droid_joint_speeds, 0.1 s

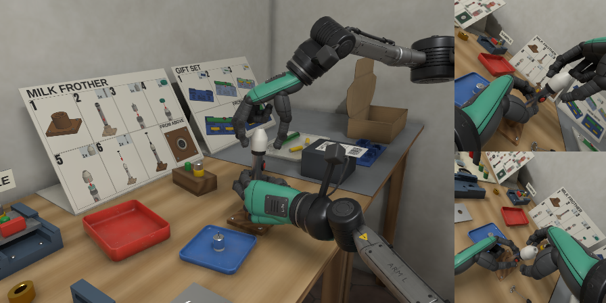R joints 78 32 -72 108 48 -70 45, 524 21 174, 7 5 -100, 87 49 9, 46, tips 15 16 125, 24 77 126, 6 77 125, -10 40 66, -21 39 60. L joints 4 20 -34 111 -51 -28 146, 526 31 94, 64 -75 -17, -77 -64 -7, 15, tips 18 -32 124, 27 -62 126, 9 -63 125, -10 -43 55, -22 -42 51. Torso joints 239. Base. Camera 196 570 383, 56 -75 -34, -81 -59 -2

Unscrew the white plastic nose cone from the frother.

[0.03, -0.07, 0.01, -0.03, -0.04, -0.18, 0.20, 0.52, 0.000, 0.000, 0.000, 0.000, 0.000, 0.000, 0.000, 0.000, 0.000, 0.000, 0.000, 0.000, 0.000, 0.000, 0.000, 0.00, 0.00, 0.00, 0.00, 0.00, 0.00, 0.00, 0.99, 0.000, 0.000, 0.000, 0.000, 0.000, 0.000, 0.000, 0.000, 0.000, 0.000, 0.000, 0.000, 0.000, 0.000, 0.000, 0.000, 0.000, 0.000, 0.00]
